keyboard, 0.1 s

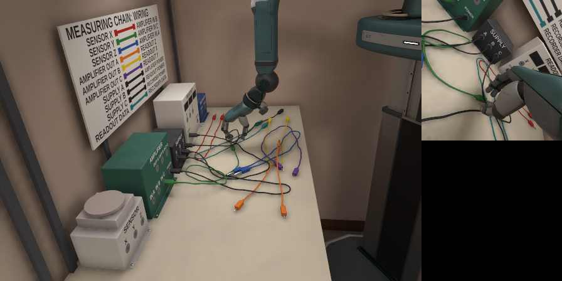R 49 507 1053, 3 99 13, -98 0 20, 27, tips 15 26 124, 24 68 125, 7 68 125. Base. Camera 567, -4 44 90, 100 9 0

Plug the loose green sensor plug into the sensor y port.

> a1 f4 w2
